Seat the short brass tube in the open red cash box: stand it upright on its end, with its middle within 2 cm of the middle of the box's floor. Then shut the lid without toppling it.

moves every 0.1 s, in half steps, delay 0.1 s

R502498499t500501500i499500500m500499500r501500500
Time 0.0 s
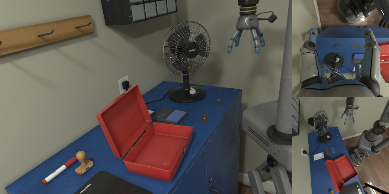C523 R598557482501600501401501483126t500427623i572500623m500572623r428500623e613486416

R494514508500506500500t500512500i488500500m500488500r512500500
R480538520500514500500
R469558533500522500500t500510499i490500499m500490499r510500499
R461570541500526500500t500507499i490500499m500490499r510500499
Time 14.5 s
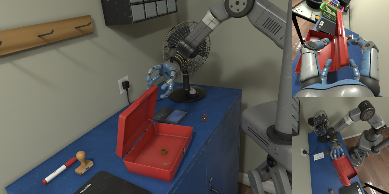C523 R503575443438543434437522574073t500457623i542500623m500543623r458500623e578510441

R549530473526482520500
R547534473527480518500
R543538476529480517500r501500500
R539544477533482514500
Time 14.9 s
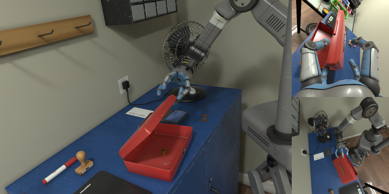C523 R514582437441547434425498566073t500457623i543500623m500543623r456500623e581507440

R536546480535484514500
R532546481532486512500r502500500
R529548484532488512500
R524546488530492511500
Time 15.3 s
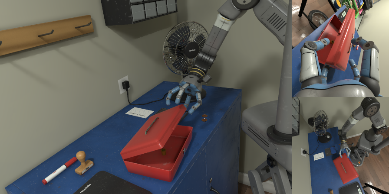C523 R521593433443556439419475553073t500457623i543500623m500543623r456500623e581505438

R521540492527494507500
R518534499520496505500
R516528506511498503500
R514522513r502500499
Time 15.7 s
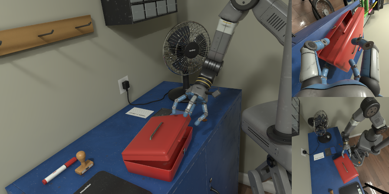C523 R526603432442563448419460542073t500457623i543500623m500543623r456500624e580507439

R513516517r503500499
R511510518
R511506520t500494500i506500500m500506500r494500500
R514484523t500482500i518500500m500518500r481500501
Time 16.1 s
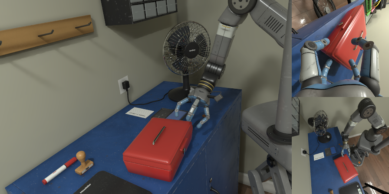C523 R528607435442563448419459542073t500457623i543500623m500543623r458500623e580509442

R515456527t500472500i528500500m500528500r470500501
R515424525t500479500
R513404517
R511408511t500496499r497500499
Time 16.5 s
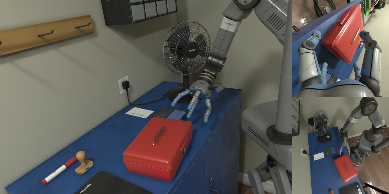C523 R530598441442563449419460542125t500431624i569500624m500569624r431500624e586504441

R509426510
R505458505t500499500
R502486501
R500496500
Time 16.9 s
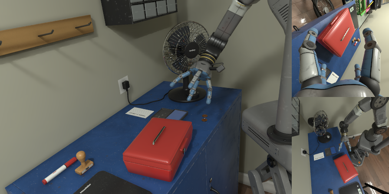C523 R532583443442564449419460542126t500427623i573500623m500572623r428500623e593497435

hold
R503498497
hold
hold
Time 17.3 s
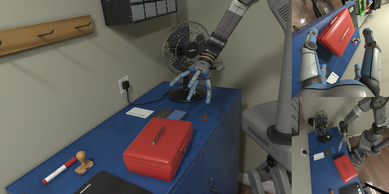C523 R532583444442563449419460542126t500427623i573500623m500572623r428500623e592497435

hold
hold
hold
hold
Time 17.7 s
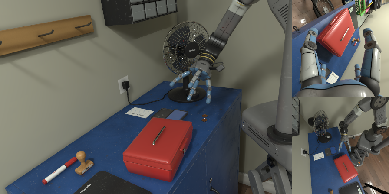C523 R532583444442563449419460542126t500427623i573500623m500572623r428500623e592497435

hold
hold
hold
hold
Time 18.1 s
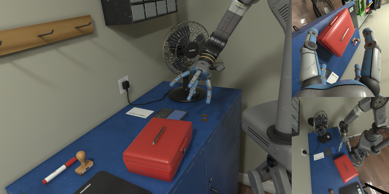C523 R532583444442563449419460542126t500427623i573500623m500572623r428500623e592497435

done
